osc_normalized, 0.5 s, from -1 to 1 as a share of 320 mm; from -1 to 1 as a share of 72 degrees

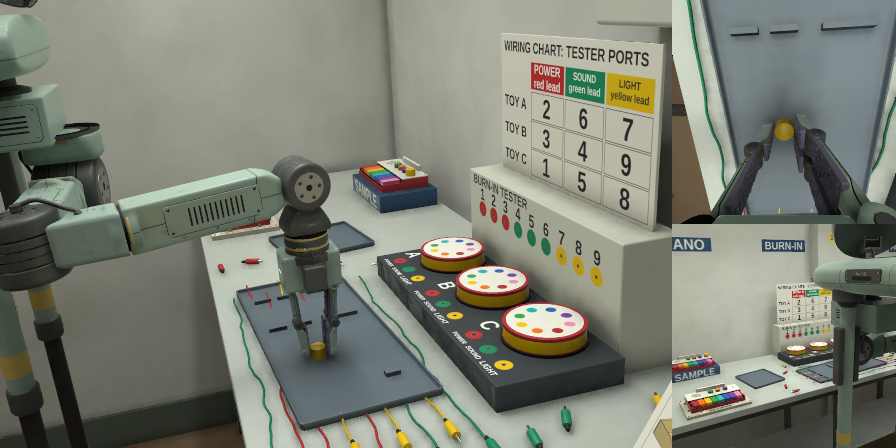R 574 -335 31, 0 0 -100, 100 1 0, 25. Base. Camera 420 -1267 522, 20 93 -31, 97 -24 -9

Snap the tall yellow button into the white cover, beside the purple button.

[0.000, 0.000, 0.000, 0.000, 0.000, 0.000, 0.75, 0.000, 0.000, 0.000]
